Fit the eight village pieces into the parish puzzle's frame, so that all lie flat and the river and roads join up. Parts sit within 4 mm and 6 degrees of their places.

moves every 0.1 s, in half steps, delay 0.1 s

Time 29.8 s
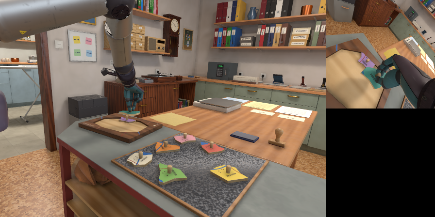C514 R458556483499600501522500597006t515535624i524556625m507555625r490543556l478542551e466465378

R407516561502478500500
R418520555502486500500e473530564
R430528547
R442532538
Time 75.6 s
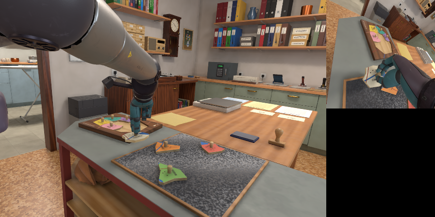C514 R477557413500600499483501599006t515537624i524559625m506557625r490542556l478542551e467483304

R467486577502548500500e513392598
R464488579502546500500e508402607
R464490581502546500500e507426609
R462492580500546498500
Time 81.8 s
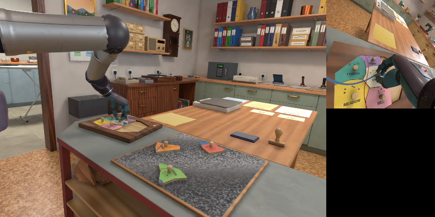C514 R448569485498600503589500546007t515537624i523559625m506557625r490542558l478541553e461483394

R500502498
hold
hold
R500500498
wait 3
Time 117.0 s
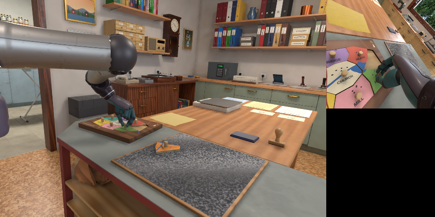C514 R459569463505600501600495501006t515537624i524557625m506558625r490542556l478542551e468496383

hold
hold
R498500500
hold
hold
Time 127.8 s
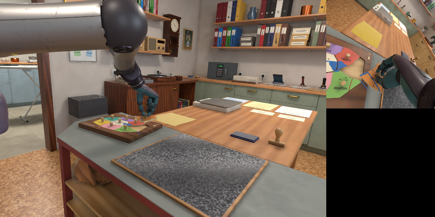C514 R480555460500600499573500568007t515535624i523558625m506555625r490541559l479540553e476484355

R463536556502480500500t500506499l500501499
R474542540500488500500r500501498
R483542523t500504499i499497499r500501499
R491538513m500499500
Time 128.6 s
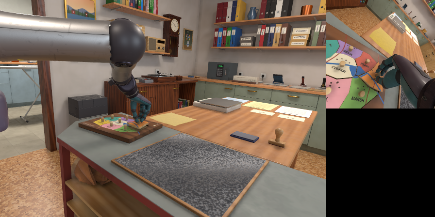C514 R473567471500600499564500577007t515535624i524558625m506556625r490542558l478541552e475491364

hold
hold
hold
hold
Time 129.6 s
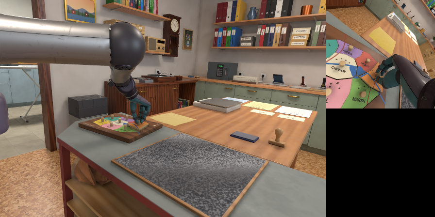C514 R473567471502600500566499575007t515535624i524558625m506556625r490542558l478540553e475492365

R498502500501508496500
R498502500501506496500
hold
R500502498
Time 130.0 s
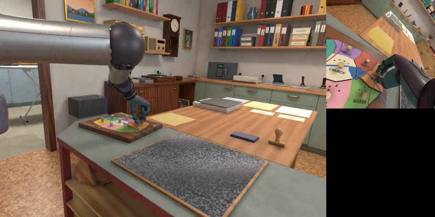C514 R473568471504600500569498573007t515535624i524558625m506556625r490542558l478540553e475492366

hold
hold
hold
hold
Rt502504499
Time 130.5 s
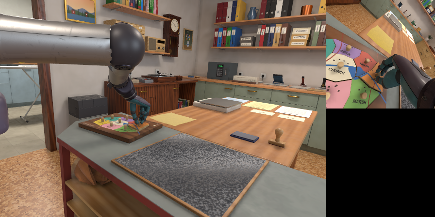C514 R474568471504600500569497572007t515535624i524558625m506556625r490542558l478540553e475492366

R498500500
R496502499500502500500
hold
R496504497
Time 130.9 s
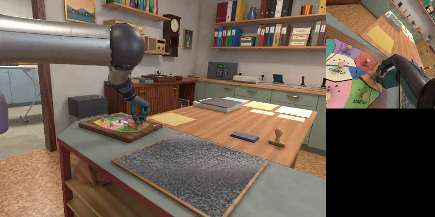C514 R473569471504600500569497572007t516535624i524558625m506556625r490542558l478540553e474492366

hold
R498504498
hold
hold
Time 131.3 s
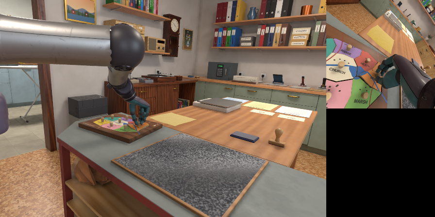C514 R473569471504600500569497572007t516535624i524558625m506556625r490542558l478540553e474492367

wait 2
R498498500498500500500
R498496500496498499500t500506498i499496498
R498496500494496497500r500500499l500501499
R500494500493496497500t500504499i499497499
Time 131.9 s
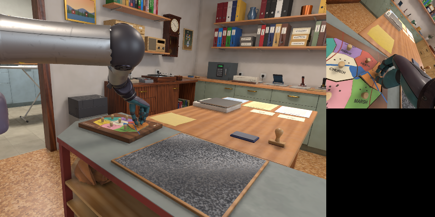C514 R473569471504600498569498573006t515536624i524558625m506556625r490542558l478541553e474492367

R500492500491496496500
R500492500491496496500l501500501
R498494500493496497500r500500501
R500494500
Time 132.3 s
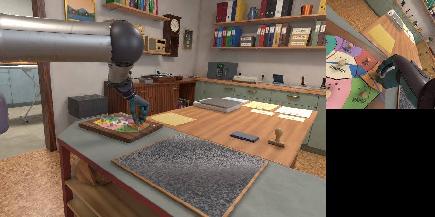C514 R473568471507600493567501574007t515535624i523558625m506556625r490542558l479541553e473490370

R500496500496498499500
R500496500
hold
hold
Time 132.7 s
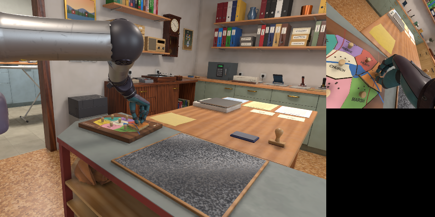C514 R473568471507599491566502575007t515535624i523558625m506556625r490542558l479541553e473489371

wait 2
R498498498502500500500
R498500498504500501500
hold
R499500496504500501500
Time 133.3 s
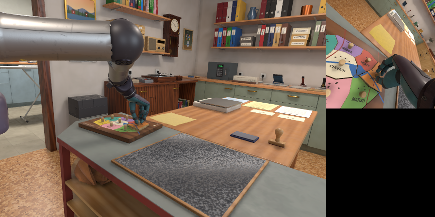C514 R473568471507599492566501575007t515535624i523558625m506556625r490542558l479541553e473489370

hold
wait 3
R498500500
hold
hold
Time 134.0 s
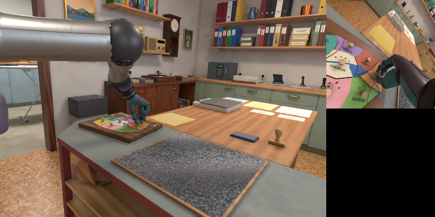C514 R473568471507600494566500575007t515535624i523558625m506556625r490542558l479541553e474490369

R500500500
hold
R500502500
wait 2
R498500498
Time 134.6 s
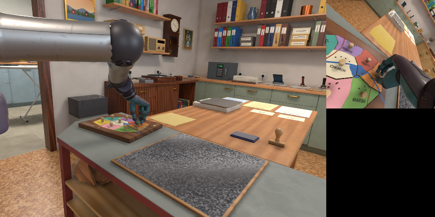C514 R473569471507600494566500575007t515535624i523558625m506556625r490542558l479541553e474490369

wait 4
R500498498
hold
hold
R500500498
R500502498
R500504498
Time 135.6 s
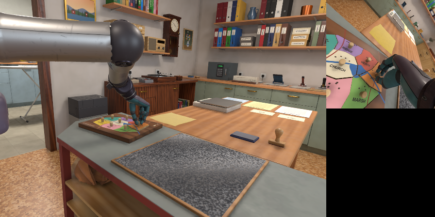C514 R473569471507600494566500575007t515535624i523558625m506556625r490542558l479541553e474490369

R498504498e502512498
R498504498
R498504498
R498502498
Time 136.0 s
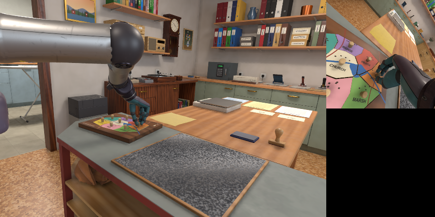C514 R473570471506600494566501575007t515535624i523558625m506556625r490542558l479541553e474492369

R498502498
hold
hold
hold
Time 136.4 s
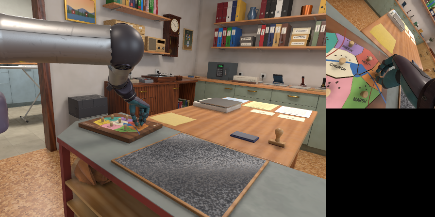C514 R473571471507600494566500575007t515535624i524559625m506556625r490542558l479541553e474492369

Rt500502499i500498499
Rt500499500i500499500m500499500
Rt500498500i500502500m500502500
Rt500496500i500505500m500505500
hold
Rt500498500i500502500m500504500
Rm500504500r500498503l500498502
Rt500499500r500498504l500498503
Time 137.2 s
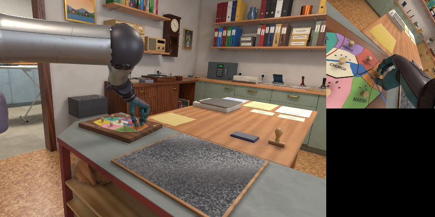C514 R473571471507600494566500575016t515531624i524563625m506561625r490542559l479541553e474492369

Rt500495500i500504500m500506500l500499502
Rr500499503l500500502
Ri500504500r500500502
Rr500500502l500500502
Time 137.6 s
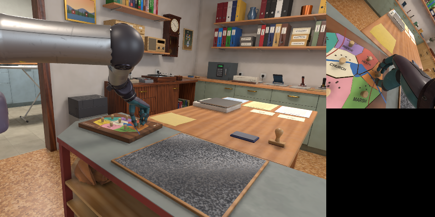C514 R473571471507600494566500575023t515528624i524565625m506566625r490540563l478539556e474492369

Rr500500502
Rr500500502l501500502
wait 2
R498492500
R498482500
R500464500
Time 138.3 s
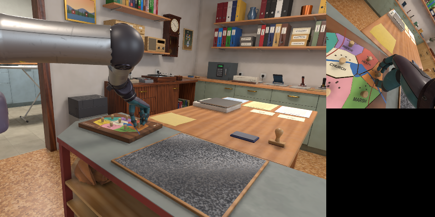C514 R473570471507600494566500575026t515526624i524567625m506567625r490540566l479539559e474492369

R500448498
R502426492502502500500e503462484
R501412482t500496500i500505500m500504500
R507404465
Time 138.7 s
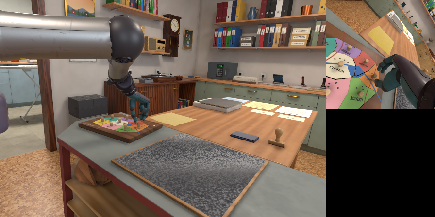C514 R473561470506600494567500574026t515526624i524567625m506568625r490540566l479539559e474485367

R513406445502502502500t500494500i500506500m500506500e509450434
R519416424504502503500t500494500i500506500m500506500
R522430408503502505500t500494500i500505500m500506500
R527446395503502505500t500492500i500507500m500507500e504468387
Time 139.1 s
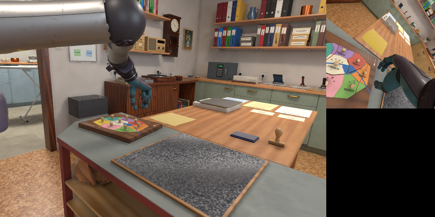C514 R476546461505600496568499574041t515519624i524575625m506575625r490540566l479539559e476476353

R528458389
R526468387503502505500t501491500i500508500m500508500e492484376
R526474387t501495500i500504500m500504500
R526478385503502505500t500491500i500509500m500509500e477494375
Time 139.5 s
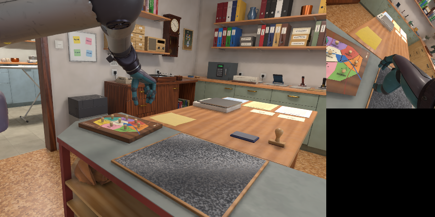C514 R480539445504600497568499573055t515512624i524582625m506582625r490540566l479539559e475473338

R526482385t500496500i500504500m500504500
R526488389501502504500t500491500i500509500m500509500
R525494395502502502500e460504392
R522498410502502502500
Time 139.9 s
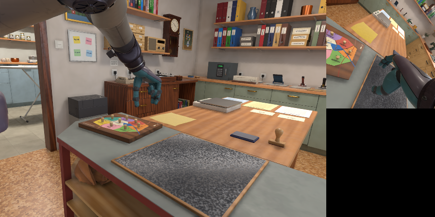C514 R485536423501600499569500572075t515502624i524592625m506591626r490540566l479539559e469472312

R514500427i500501500
R510498449
R507498465
hold
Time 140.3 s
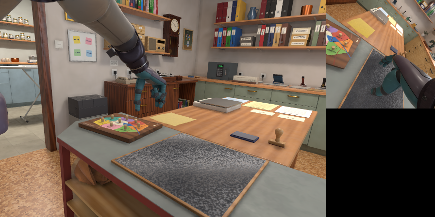C514 R488536412500600500570500572080t515499624i524594625m506594625r490540566l479539559e465472303

hold
hold
hold
hold
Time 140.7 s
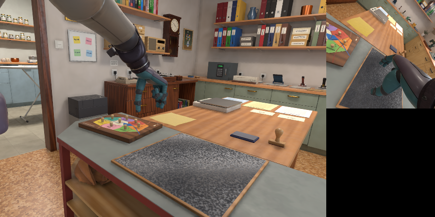C514 R489536410500600500570500572080t515499624i524594625m506594625r490540566l479539559e463472301

hold
hold
hold
hold
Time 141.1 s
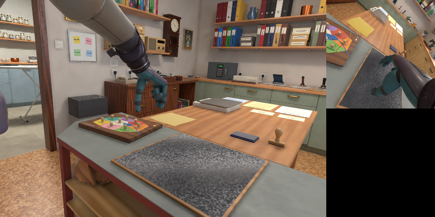C514 R489536410500600500570500572080t515499624i524594625m506594625r490540566l479539559e464472301

hold
hold
hold
hold
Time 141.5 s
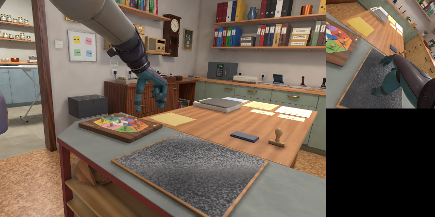C514 R489536410500600500570500572080t515499624i524594625m506594625r490540566l479539559e464472301

done
